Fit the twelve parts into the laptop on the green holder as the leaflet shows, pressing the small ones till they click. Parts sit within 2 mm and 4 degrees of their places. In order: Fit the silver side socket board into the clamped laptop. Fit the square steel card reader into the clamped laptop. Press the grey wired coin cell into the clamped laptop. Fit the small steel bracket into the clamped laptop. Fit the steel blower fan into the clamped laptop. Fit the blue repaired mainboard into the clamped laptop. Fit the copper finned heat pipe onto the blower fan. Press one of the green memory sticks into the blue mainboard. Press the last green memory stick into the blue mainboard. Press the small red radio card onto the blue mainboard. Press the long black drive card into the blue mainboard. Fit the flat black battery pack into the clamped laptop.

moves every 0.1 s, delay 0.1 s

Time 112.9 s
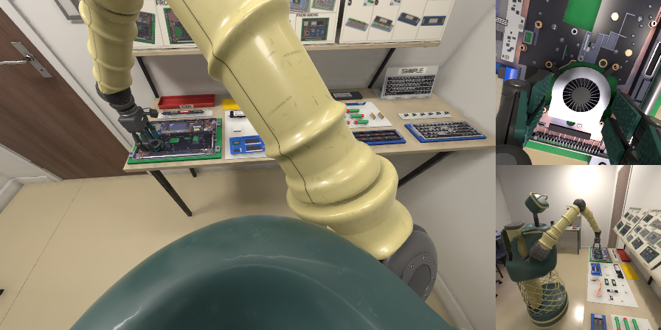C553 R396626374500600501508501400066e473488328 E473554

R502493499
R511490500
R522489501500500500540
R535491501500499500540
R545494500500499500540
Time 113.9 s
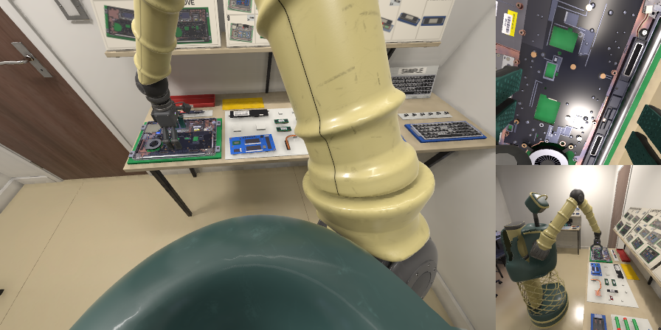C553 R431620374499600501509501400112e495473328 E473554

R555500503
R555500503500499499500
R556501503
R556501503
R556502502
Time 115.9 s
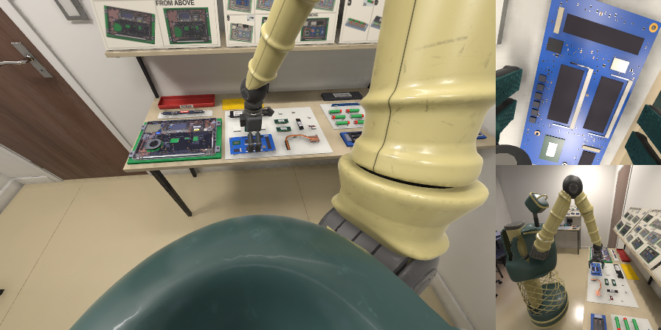C553 R504628376500600500512500401112e543464333 E473554

R499509500
R500506500
hold
R500500500
hold
hold
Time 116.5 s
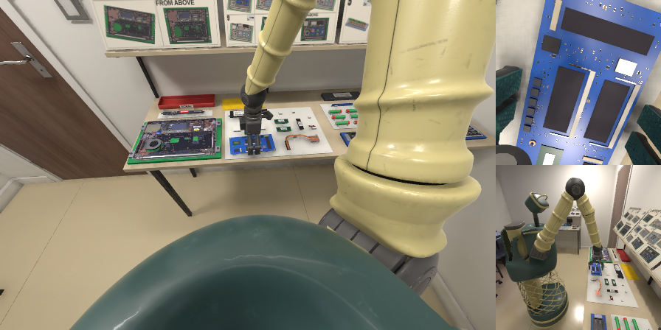C553 R504631376500600500512500401112e540466336 E473554

R500500500500500500479
hold
hold
hold
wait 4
R499496499
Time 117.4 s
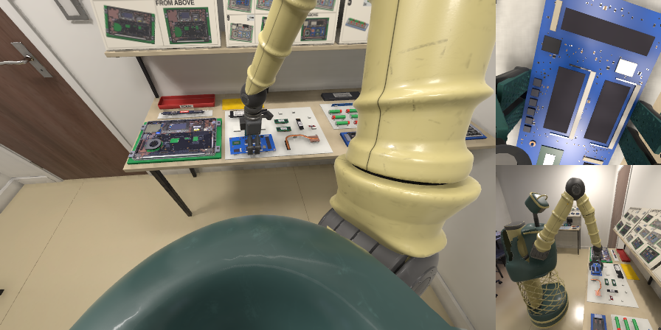C553 R504631376500600500512500401100e540466336 E473554

R499493499
R500489498
R499486499
R491484500
R481484501499500500500
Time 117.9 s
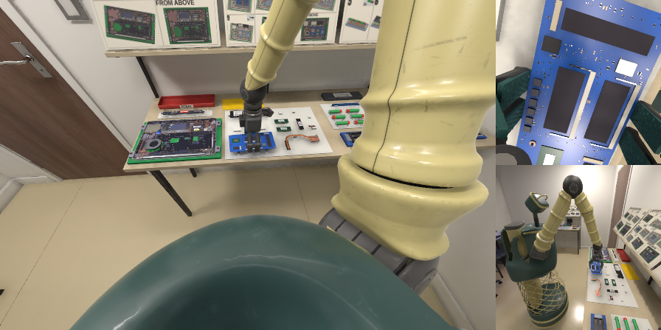C553 R503626376500600500512501401100e542463333 E473554

R468486501499501499500
R458489502
R450493503499501500500
R447495504
R446497503499501501500
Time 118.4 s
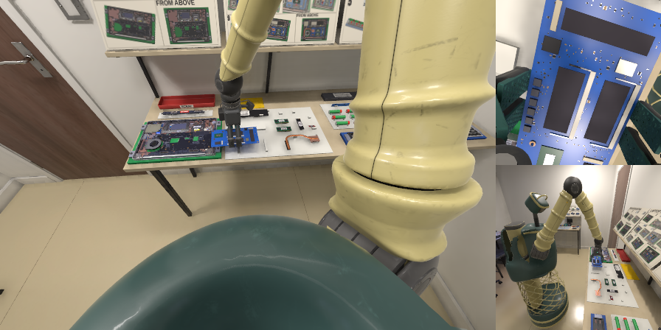C553 R483620377501600499510499401100e533463331 E473554

R446498502499501501500
R445498503499501501500e466511504
R445499504
R446502503499501501500
R449505503
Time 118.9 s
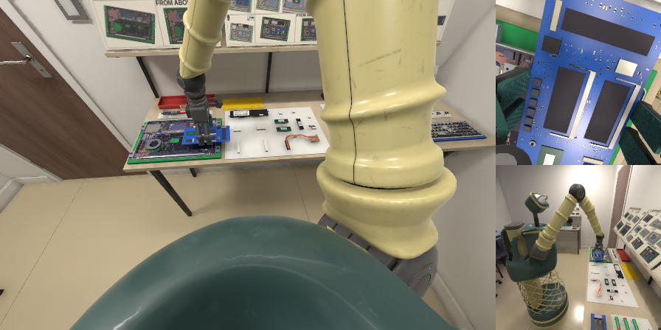C553 R454620379501600497509497400100e515468333 E473554

R457507503
R466508503500500501500
R478508502
R488507502
R496504501
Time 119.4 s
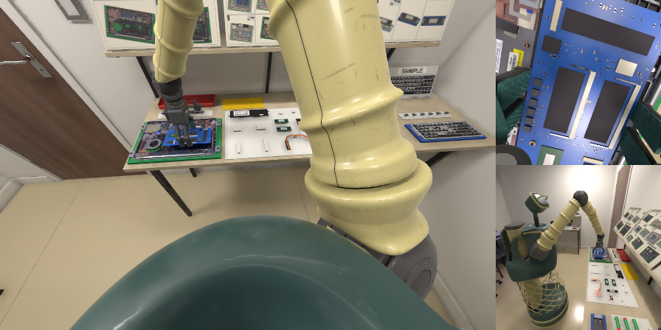C553 R435624380500600496508496400100e501476336 E473554

hold
hold
hold
R499504499
R498508499
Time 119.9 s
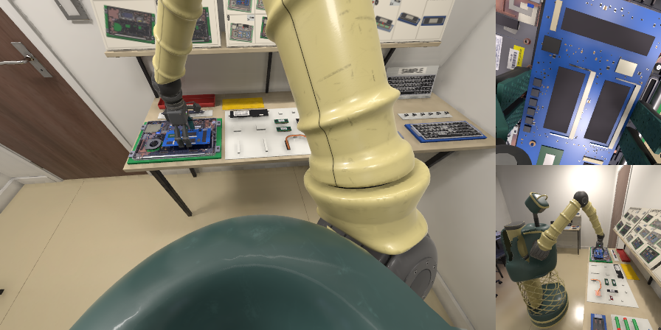C553 R434625380500600496508496400100e500477337 E473554

R498508499
R499506500
R500503500
R500502500
hold
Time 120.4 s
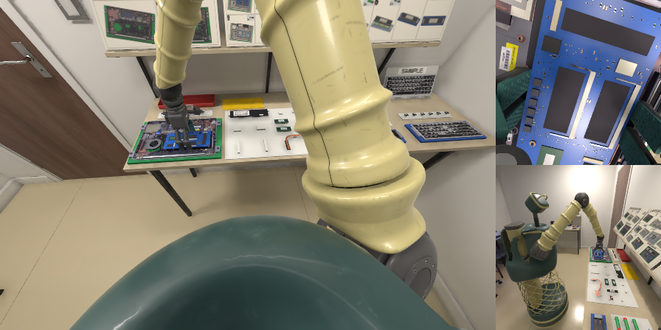C553 R434628380500600496508496400100e498479338 E473554

hold
hold
R500500500
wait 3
R500500500499501500500
hold
hold
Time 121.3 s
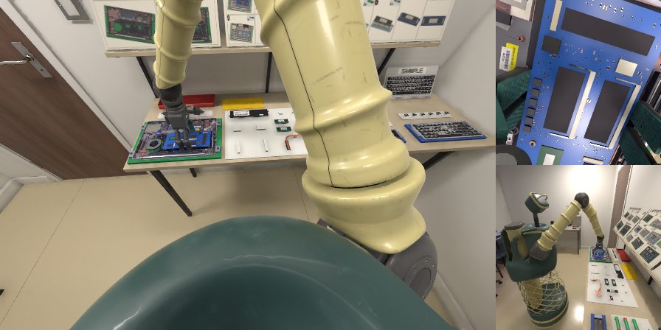C553 R434628380500600496508496400100e497479338 E473554

R500500500500500500514
R500500500500500500506
hold
hold
hold
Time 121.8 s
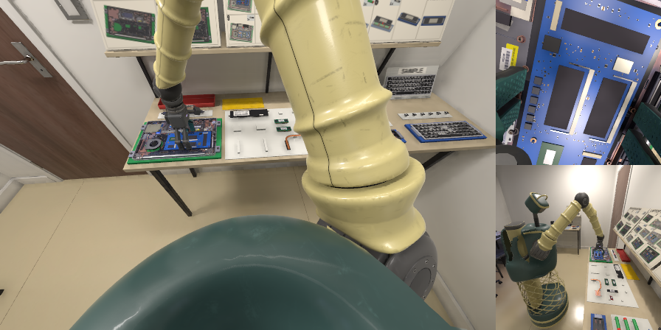C553 R434628380500600496508496400106e497479338 E473554

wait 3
R500497500
R502494500
R508488500
R517484501500500499460
R530484502500500499460
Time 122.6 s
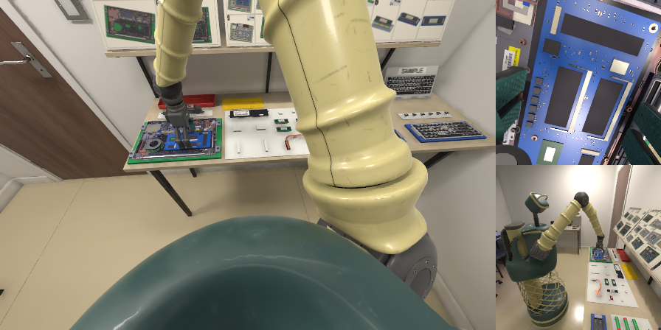C553 R435626380500600496508496400106e500477337 E473554

R540487503500500498460
R548488504501500498460
R552490504501500497460
R555492503500500497473
R555494504500500497500
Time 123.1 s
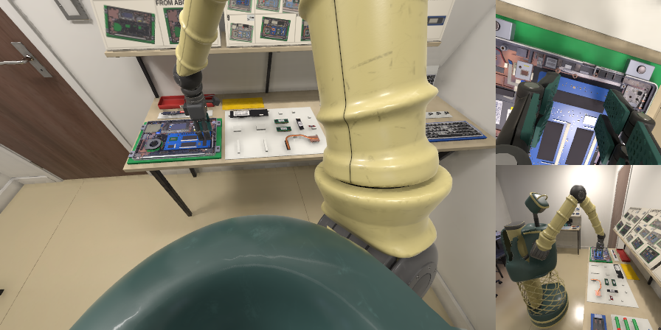C553 R457619382503600497507497400041e514469334 E473554

R555495505
R555495505501500497500
R554496504501500497500
R553498503501500497500
R553499504501500497500
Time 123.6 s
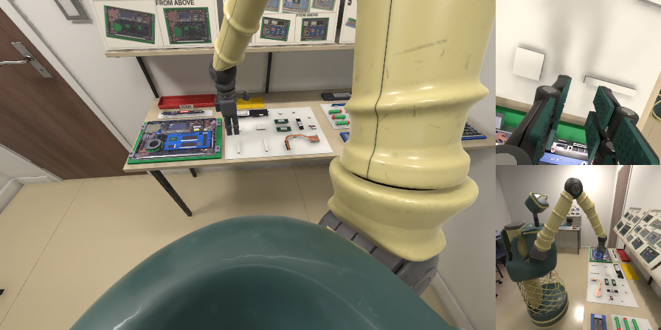C553 R487616384507600498507498400028e532463331 E473554

R552499504501500496500
R552500503
R552500503500500497500
R554500503500500497500
R554500504501500496500
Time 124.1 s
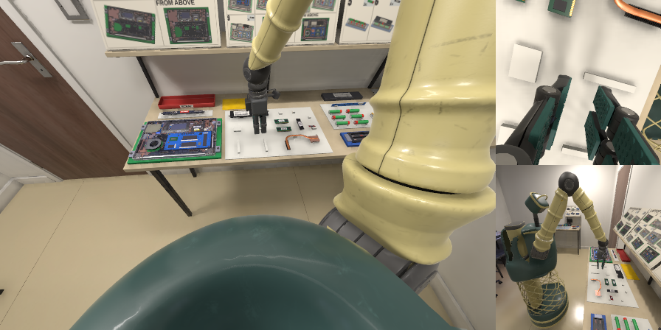C553 R515616386510599499507498400028e547460328 E473554

R554500504
R554502503501500497500
R554504503501500497500
R551504502501500497500
R543505501501500497500
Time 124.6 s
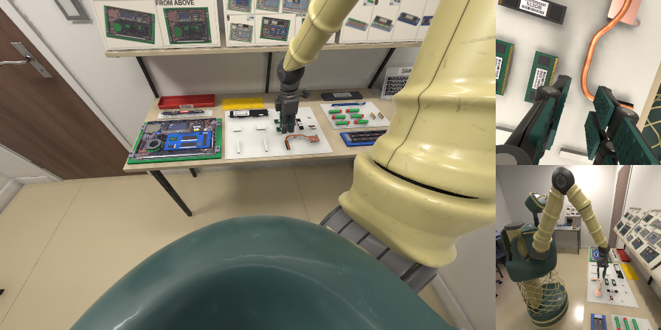C553 R544617388514599500507499400028e560460326 E473554

R534506501501500497500
R522506502
R512505502
R505503501
hold
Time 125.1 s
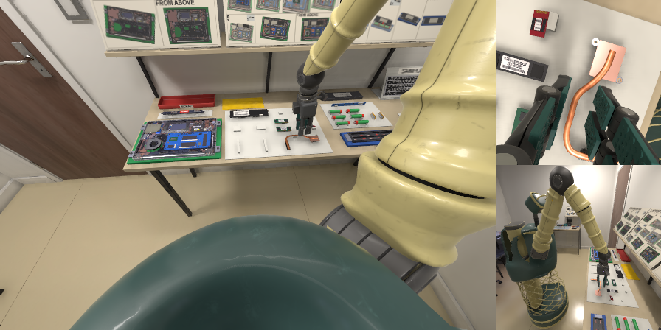C553 R560620388517599501507500400028e566461326 E473554

hold
hold
hold
R499505500500499500500
R498510500
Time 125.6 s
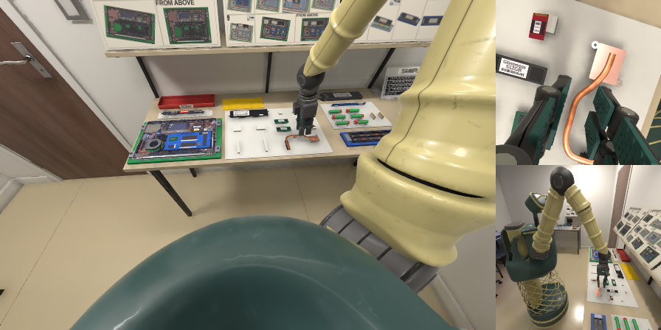C553 R561621388517598501507500400028e565461327 E473554

R498512500
R499509500
R500505500
R500502499
R500501499
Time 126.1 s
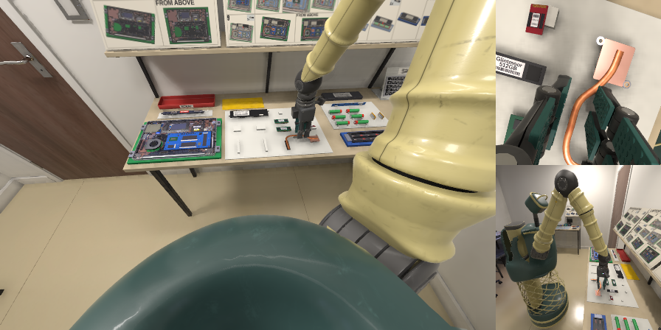C553 R560625389517598501508500400028e563463331 E473554

hold
hold
R500500500
R500501500
hold
hold
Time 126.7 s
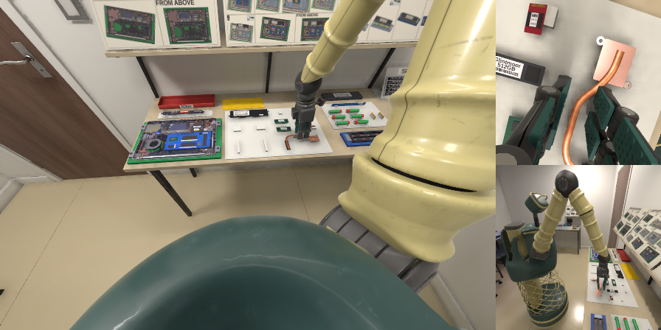C553 R560626388517598501508500400028e563463331 E473554

hold
R500500500500500500472
hold
hold
hold
hold
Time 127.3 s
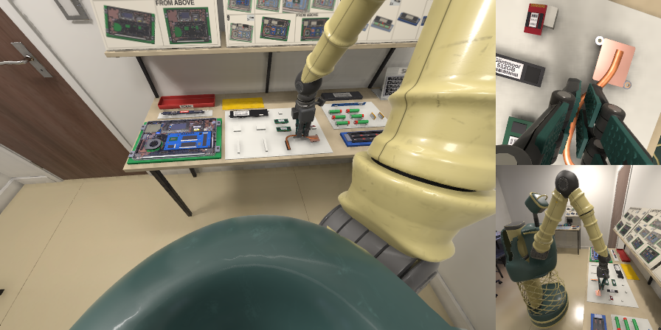C553 R560626389517598501508500400008e563464332 E473554

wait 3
R499496499
R498492499
R490489499
R480487499
R468487500
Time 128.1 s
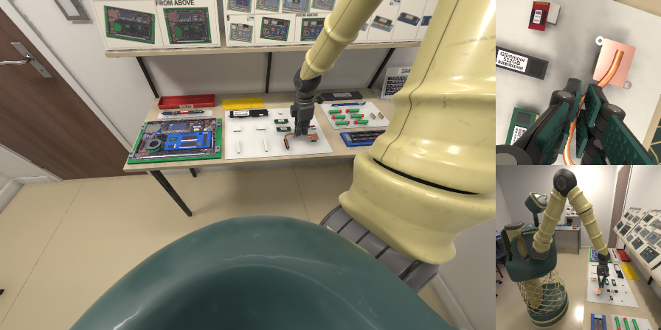C553 R557623388517598501508500400008e562462330 E473554

R458489501
R450492501
R445494500
R443495500
R443495500
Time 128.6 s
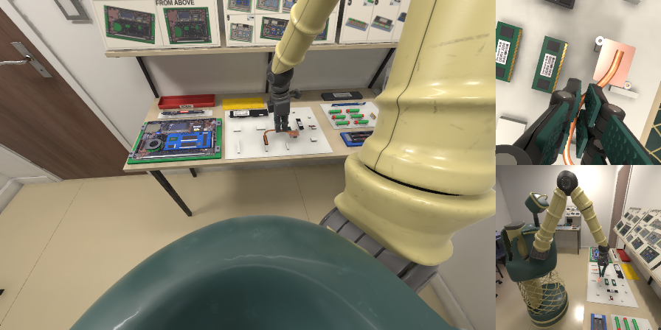C553 R533618389518598501508500400008e549460328 E473554

R444496500
R444497499501500501500
R444497498
R443497498
R444498498
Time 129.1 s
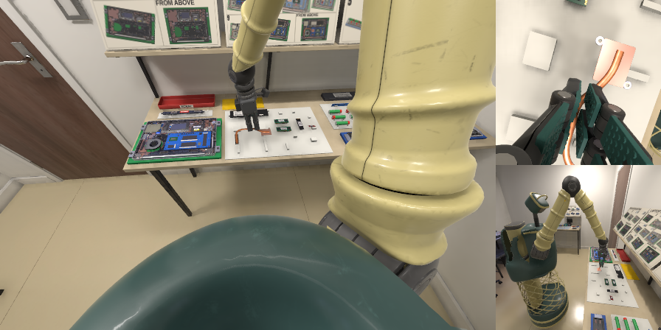C553 R502616388518598502508501400008e530461328 E473554

R444498500500500500500
R442497500
R441497500
R442498500
R443500500500501501500
